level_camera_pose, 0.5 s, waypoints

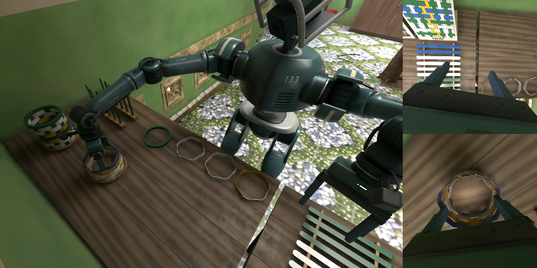R -394 637 455, -9 100 -4, -46 0 89, 104. L 272 413 146, -29 92 -26, -66 0 75, 90. Base. Camera 732, 1 74 68, 100 -2 0
R401659364491600496454500589104 L568603286471592474434500575090 B500500500

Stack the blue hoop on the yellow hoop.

R402659364491600496454500589106
